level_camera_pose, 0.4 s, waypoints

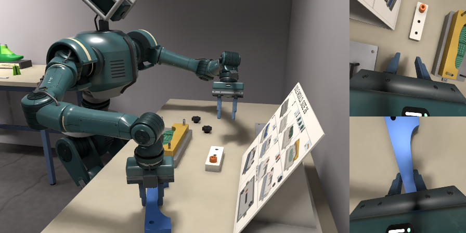R -64 460 692, 0 99 17, 100 -1 4, 30. L 180 374 1083, -10 89 -44, -98 0 22, 40. Base. Camera 484, -1 33 95, 100 2 0
R484615423500599517600499504030 L545593521490589456402500522040 B500500500

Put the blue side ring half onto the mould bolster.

R484615423499598517600500504000 L567593528489584448402500521040
